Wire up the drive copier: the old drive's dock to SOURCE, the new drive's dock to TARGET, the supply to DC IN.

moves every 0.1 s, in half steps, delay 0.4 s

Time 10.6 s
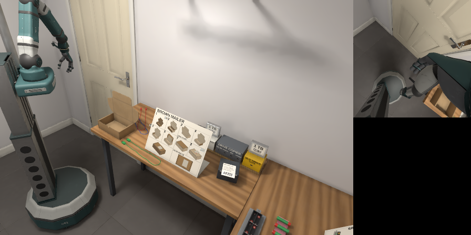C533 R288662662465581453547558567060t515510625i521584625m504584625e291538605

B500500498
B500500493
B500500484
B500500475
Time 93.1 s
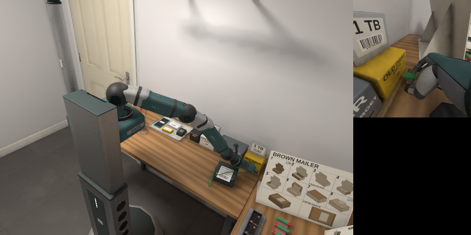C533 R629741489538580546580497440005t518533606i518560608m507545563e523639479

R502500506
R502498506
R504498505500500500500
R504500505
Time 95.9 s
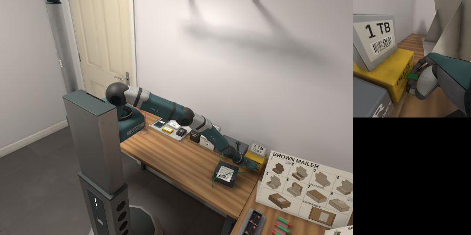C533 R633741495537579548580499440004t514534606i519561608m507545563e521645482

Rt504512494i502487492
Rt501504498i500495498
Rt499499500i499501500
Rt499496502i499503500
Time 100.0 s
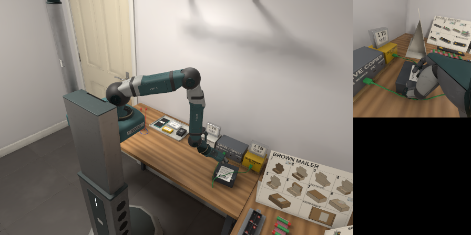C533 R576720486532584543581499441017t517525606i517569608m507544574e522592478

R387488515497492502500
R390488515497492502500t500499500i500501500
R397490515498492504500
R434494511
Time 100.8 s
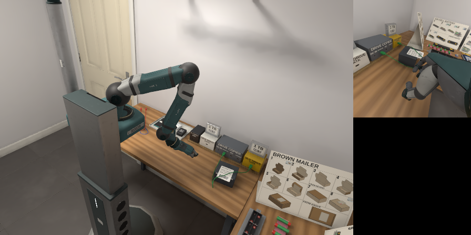C533 R531715491525587542586500449020t517522606i517572608m507544574e520587482

hold
B500500502
B500500509
B500500520
B500500531
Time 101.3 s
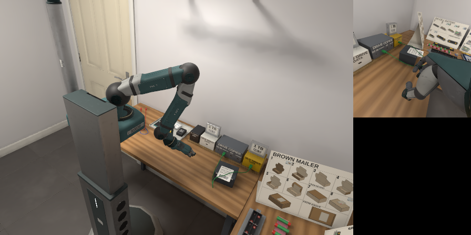C533 R530715491525587542586500449021t517522606i517572608m507544574e520588482

B500500541
R498500501 B500500550
B500500559
B500500567
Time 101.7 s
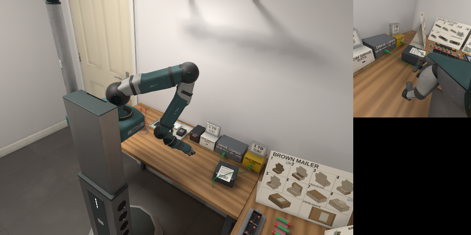C533 R529715495523587543588500452021t517522606i517572608m507544574e520588485

B501500573
B501500578
R501500502 B501500582
R500500503500498500500 B500500585
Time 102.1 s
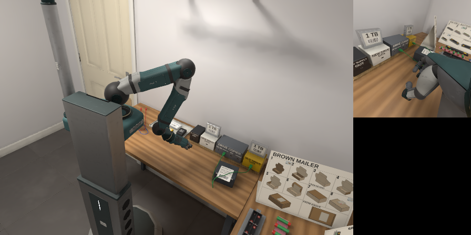C533 R524715507518587546593500464021t517522606i517572608m507544574e517588496

B501500585
B501500585
R500500500500500500500 B501500584
B500500581
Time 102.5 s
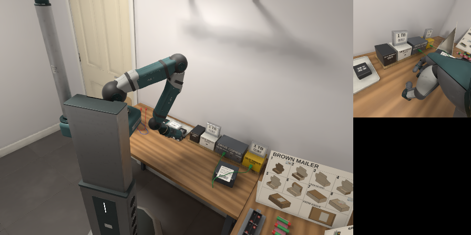C533 R514715526507587548599500485021t517522606i517572608m507544574e508588514

B501500576
B501500570
B501500564
R502500499 B500500556
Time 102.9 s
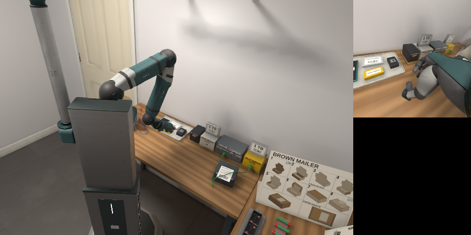C533 R494715546494587548599500513021t517522606i517572608m507544574e494588532

B500500547
B501500537
R501500502 B501499527
B501499516
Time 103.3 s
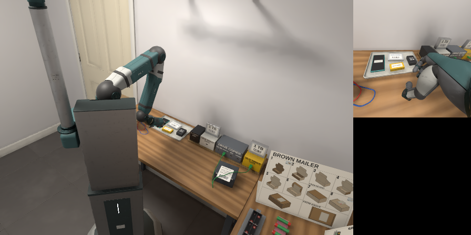C533 R478715557485587546595500532021t517522606i517572608m507544574e480588543

B502499505
R502498499 B509499489
B521499473
R501502502 B534498458
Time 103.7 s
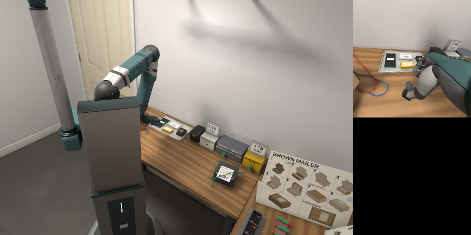C533 R469715561480588544591500541021t517522606i517572608m507544574e471588548

B544498449
R501502502500500500500 B551497440
B554497434
B554497433
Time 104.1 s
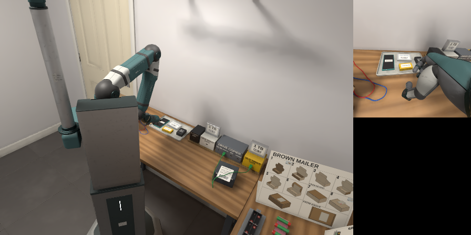C533 R473715564483587546593500535021t517522606i517572608m507544574e473588550

B549498439
B541498449
B530499463
B517500480
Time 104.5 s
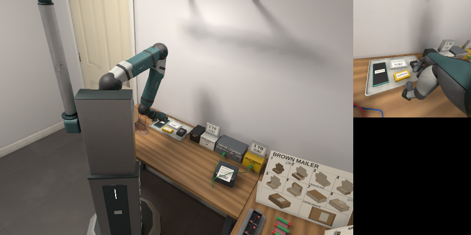C533 R485715575492587548598500517021t517522606i517572608m507544574e482588561

R499498498
hold
hold
hold
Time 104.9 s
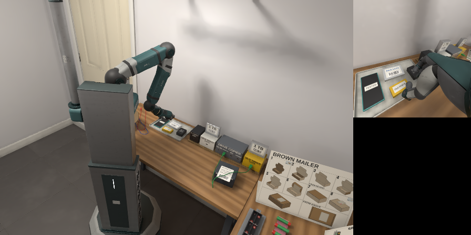C533 R496716582498588548600500504021t517522606i517572608m507544574e492588569

hold
hold
hold
hold
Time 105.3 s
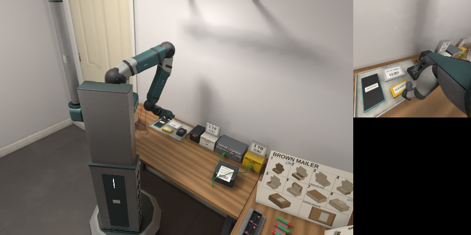C533 R496715582498587549600500504021t517522606i517572608m507544574e492588570

hold
R501462522500494500500
R503422545500490500500
R508402563500486500500
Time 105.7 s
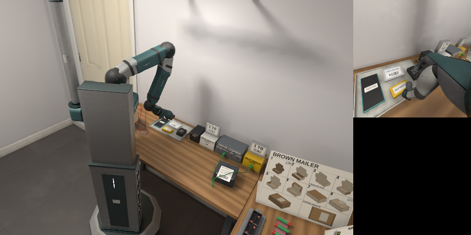C533 R496715582498587549600500504021t517522606i517572608m507544574e493588569

R512406568500486500500
R511404571500486500500
R503402569500486500500
R489402567500484500500
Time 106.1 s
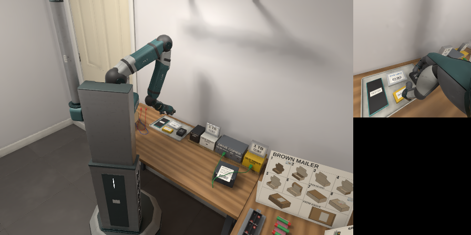C533 R497705588496587548600500508021t517522606i517572608m507544574e488578569

R474406566500484500500
R455416567500480500500
R436430568500476500500
R418450567500472500500
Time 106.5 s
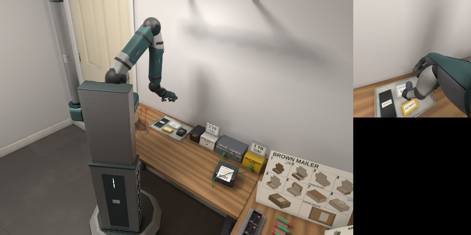C533 R498686602492588548598500518021t517522606i517572608m507544574e471556564

R405468566501470502500
R397484562501470502500
R391496557501468502500
R389512551501468502500
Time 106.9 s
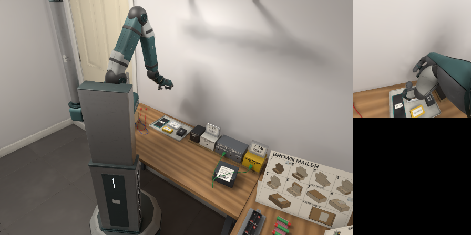C533 R490671613486588546595499530021t517522606i517572608m507544574e454543556

R392528546501470502500
R410554553501474502500
R432576559501480502500
R450596553500486503500
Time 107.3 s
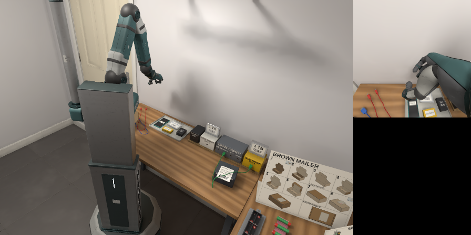C533 R468667626475588541585499552021t517522606i517572608m507544574e444540557

R465608540500490500500
R473616527500492500500
R478618524500494500500
R479620522501494502500
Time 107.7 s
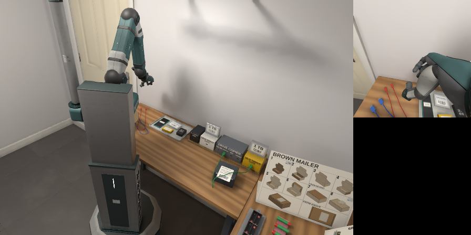C533 R452678636469588537576500565021t517522606i517572608m507544574e442547570

R482618523503494500500
R481618521
R482618520500494500500
R482618520
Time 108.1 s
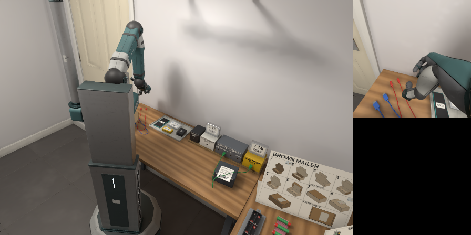C533 R447698642466588534572501569021t517522606i517572608m507544574e443566590

R484612522500496500500
R489584515502496499500
R493552507
R498526501
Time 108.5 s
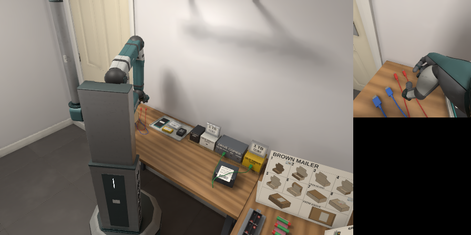C533 R442722646465588533569500572021t517522606i517572608m507544574e443589603

R500512500
hold
hold
hold
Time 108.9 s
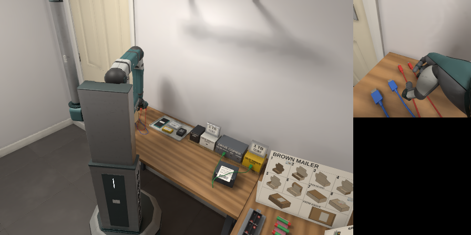C533 R439740650464588532567500574021t517522606i517572608m507544574e441607607

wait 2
R473514507505500506500t500501500i500499500
R449528515510500510500
R442540515510498510500t500503499i500497499m500500499
R455538513509498509500t500501500i500499500m499500500
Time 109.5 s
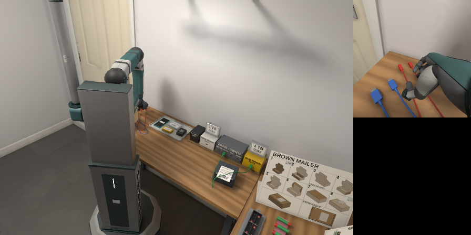C533 R439741650464587533567500574021t517522606i517572608m507544574e441608607

R475534506
R491526501t500503501i500497501m500500501
R497522500t498501501i500496499m500500499
R498518497t497505501i501492497m500500497
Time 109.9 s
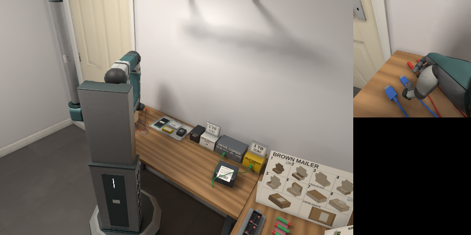C533 R430747653459583537567500575018t517524606i517570607m507544574e436615609

R499516498497498500500t497510500i502488495
R500514497495496496500t498512500i503487494m500500497
R502512499494494492500t498511500i502488495m500500497
R500512500492490489500t497510499i502488494m500500497
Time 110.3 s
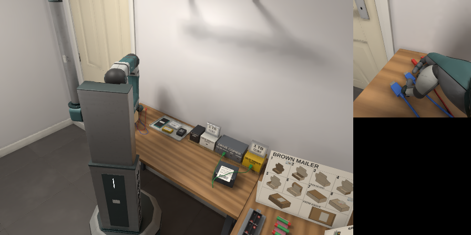C533 R428749653457582538566500575012t521528602i517567607m506544574e433620609

R499512498488486487500t496507500i501489496m500500497
R499512498488484487500i502490497m500500497
R498512497493490490500t497500503i500495500m500500497
Ri500496501
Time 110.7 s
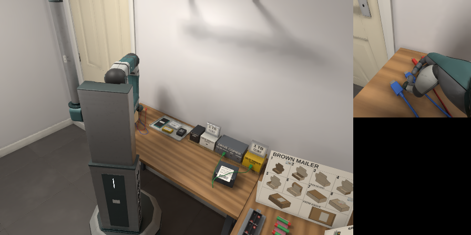C533 R428749653459584535564500577000t523537601i519560605m506544569e433619609

Rt497497504i500498502m500501499
R498512494497498500500t497494505i500500503m500501500
R498502494t497493505i500501503m500500502
R501486494497500500500
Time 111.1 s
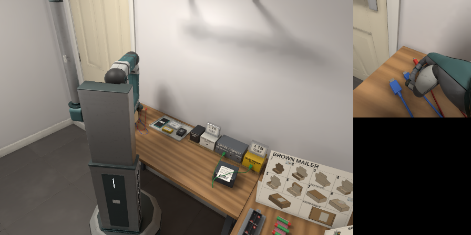C533 R428749653463589527558500581000t521543600i519556603m506544566e433617609

R508460494500502500500t497496504i499499502m500500502
R518438494500504500500t499500501
R518444497t499498502i499502502m500500507
R512464499500502500500
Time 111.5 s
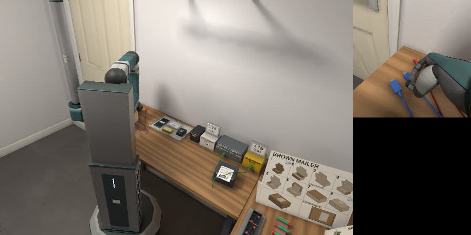C533 R428749652463589526558500582000t520541602i519556605m506544566e433616609

R504484499
Ri500501500m500500502
Rm500500501
hold
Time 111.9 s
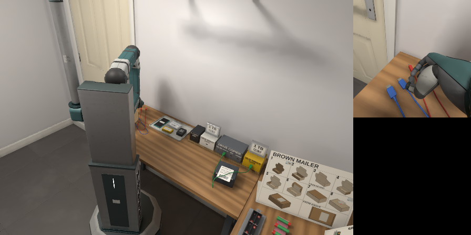C533 R430739652463589527559500580000t518538605i519556607m506544568e435606608

R499508498501502502500t500495500i499505500
R496540491506508508500t500492500i499508500
R492572486509512513500
R495572489510510510500
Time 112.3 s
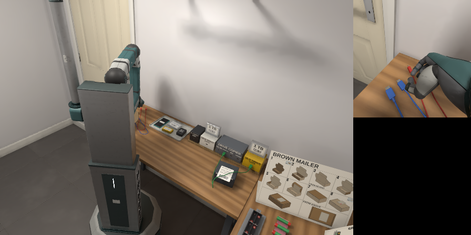C533 R431737652464589527560500580001t518535607i518559608m506543574e435604608

R498550494t499495500i499505500
R495522494501500502500t499491501i499508500
R487506492500498500500t499495500i499505500
R486504495t497492501i499508500
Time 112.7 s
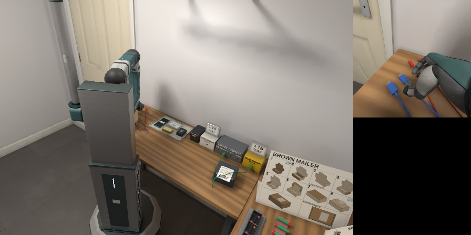C533 R430744650461586532563501577011t518529607i517566608m506543574e435612609

R490504503499498498500t499497500i500503500
R491504511499498498500
R493504517500498500500t500503500i500496500
R492504520500498500500
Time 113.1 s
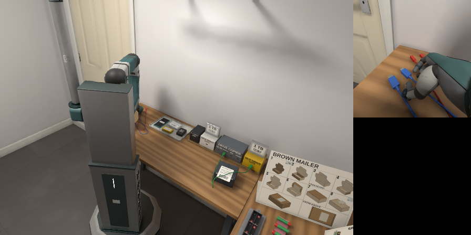C533 R429750649459585534564500577021t517522607i517572608m506543574e434620609

R494504519t500504500i500495500
R497504512499498498500i500496501
R499504506498496497500t501508501i501496501
R501504502496496495500i501496501
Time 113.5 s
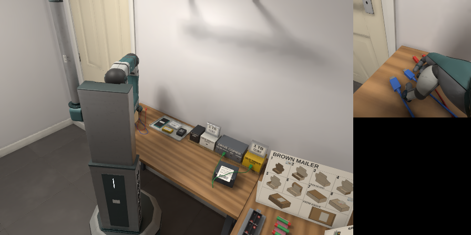C533 R427750651459585534563500578022t517520606i517573607m506543574e433619609

R500504500496496495500t500503500i501495500
Rt499501500
Rt499501500
Rt499502500
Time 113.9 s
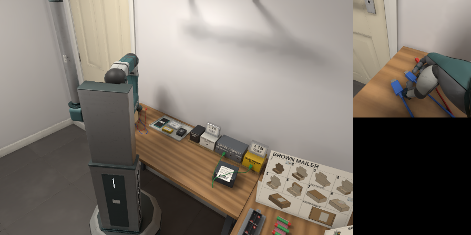C533 R426750653459586532561500579014t518526606i518567608m506543574e432619609

Rt499501499i500497499
Rt499504498i500494498m500500499
R500502500499498498500t499502499i500497499
R498500501t499499501i499503501m500501500
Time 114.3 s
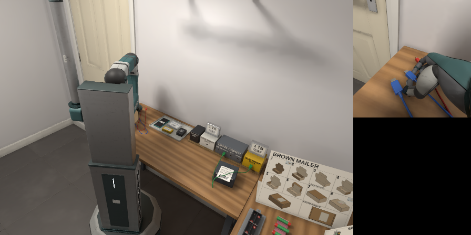C533 R426751653460586530560500580010t519529606i518563607m506543574e432619609

R498500501498496497500t499496501i499506501m500500501
R498500504498496497500t499496502i499506502
Rt499496501i499506501
hold
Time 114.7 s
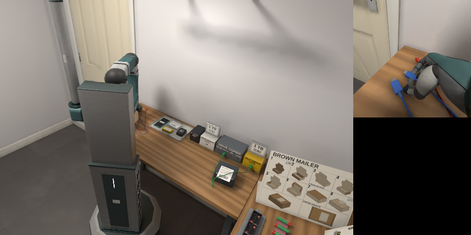C533 R426751653460587530560500580006t518531605i518561606m506543573e432619609

Rt499497501
Rt500502500i500498500
Rt500508498i501491497m500500498
Rt501514495i502486494m500500497
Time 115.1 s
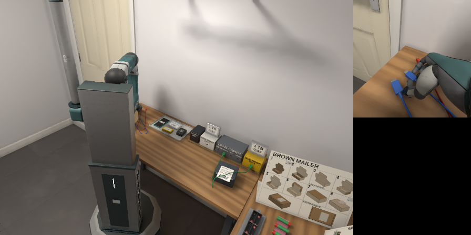C533 R426750654461588528558500581012t517528606i517566607m506544574e432618609

Rt501515494i502486493m500500497
Rt501511496i501491496m500500497
Rt501507498i501493498m500500497
Rt501503499i501496499m500500497
Rm500500497
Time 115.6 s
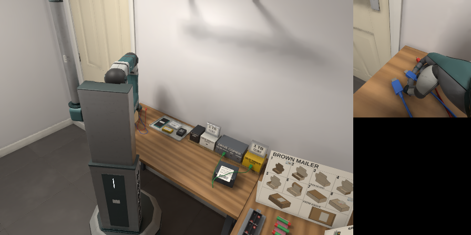C533 R426751654461588528558500581005t518532604i518562605m506543572e432618609

Rt501505498i501494498m500500497
Rt501506498m500500497
hold
Rm500501498
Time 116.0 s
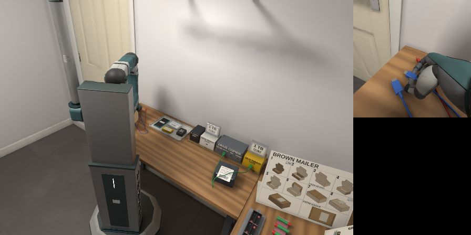C533 R426751654461588528558500581004t518533605i518562606m506544569e432618609

hold
hold
R500488500
R502474499t500505498m500501499
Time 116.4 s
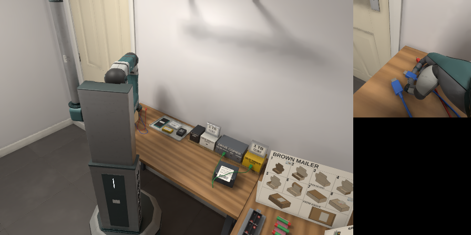C533 R426751654461588528558500581005t518533605i518561607m506544564e432618609

R507454500500502500500
R515440497
R529430489500506500500i501495498
R543428481498510501500i501494498
R557426473498514501500t501507497i501493497
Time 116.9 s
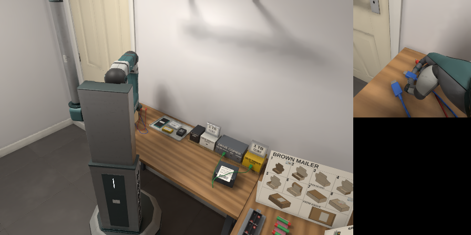C533 R426748654461588528558500581005t518533605i518561607m506545564e432616609

R567426466500516500500t501508497i501492496
R573430457500518500500t501509496i502491495
R574436452500518500500t501510496i502490495
R575442443500520500500t501511495i502489494
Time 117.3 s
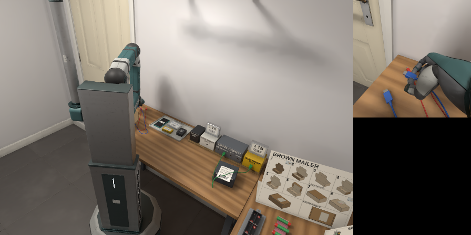C533 R433733651463588530563500578005t518533606i518561607m506545563e436602607

R576448435500522500500
R578456427498524501500
R580464423500526500500
R581474417500528500500
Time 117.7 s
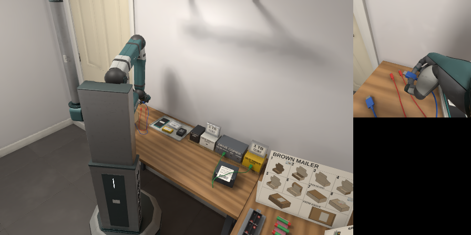C533 R446720644466588534571500570005t518533606i518561607m506545563e445588602

R578482414499528498500
R579488411499530498500
R578496409500532500500
R574502407500532500500
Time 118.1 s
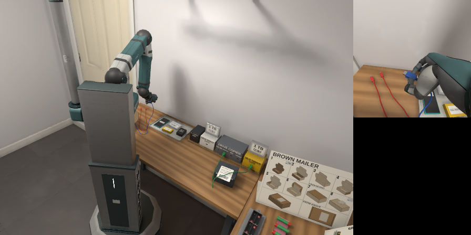C533 R463710628473588540583500555005t518533606i518561607m506545563e456578594

R571508404499532498500
R569510404499532498500
R563512403500534500500
R557516405500534500500
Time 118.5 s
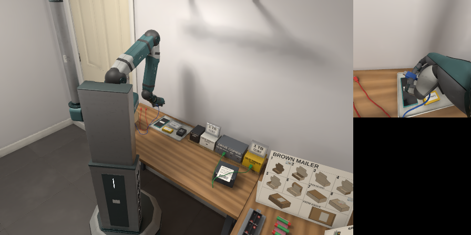C533 R479708610482588545593500536005t518533606i518561607m506545563e469576585

R553520405498532501500
R551520407497532500500
R552518408499532498500
R554518411499532498500
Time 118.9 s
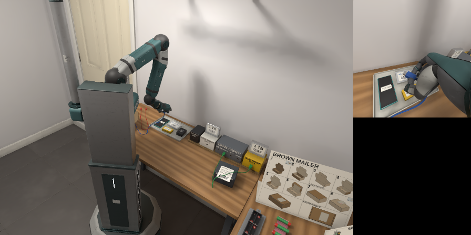C533 R492710591493588548599500514005t518533606i518561607m506545563e483579575

R557518415500532500500
R558518416500530500500
R562518418499530498500
R564516422499528498500
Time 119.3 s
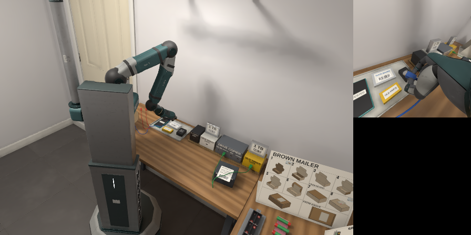C533 R503713573504588548600500491005t518533606i518561607m506545563e496584562

R568516426498526501500
R567516429498524501500
R567514429499522498500
R567514429499520498500
